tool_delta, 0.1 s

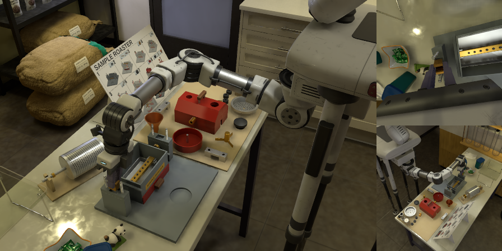R -217 809 766, -15 99 -7, 43 13 89, 19. Base. Camera 947, 0 62 79, 100 0 0

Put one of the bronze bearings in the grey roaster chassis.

R500500506501500499481 B500500500
